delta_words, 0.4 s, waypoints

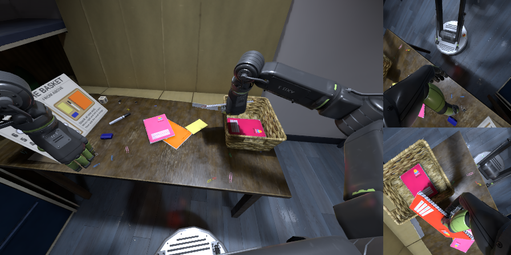R 166 350 479, -14 58 80, 22 81 -55, 1, tips 16 38 124, 19 54 126, 4 53 125, -12 52 121, -27 51 108. L -374 354 218, -54 81 25, -73 -59 34, 80, tips 15 1 124, 21 -94 125, 4 -94 126, -12 -95 121, -28 -96 107. Base. Head -8 46. Camera 1355, 0 72 69, 100 0 0

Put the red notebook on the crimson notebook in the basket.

R right 113 down 13 away 38 tipaway 5 cw 5 tipright 2 close 1t498527487i501480491m500494497r500498499l500500500 L right 1 tipnear 1t500500500i500500500m500500500r500500501l500500501 B500500500 E501500
